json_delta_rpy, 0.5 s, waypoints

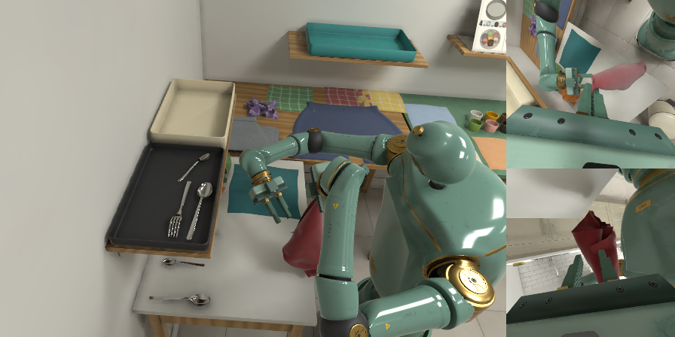R 475 -53 184, -53 74 -42, -82 -58 1, 30. L 410 12 369, 9 -57 -82, -26 78 -57, 2. Base. Camera 576 650 1028, 0 -74 -68, -100 -5 5

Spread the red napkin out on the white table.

{"right": {"position": {"x": 0.2, "y": 0.0, "z": 0.3}}, "left": {"position": {"x": 0.0, "y": 0.0, "z": 0.1}, "grip": 0.03}, "base": {"forward": -0.1, "left": 0.0, "turn_left": 0.0}}
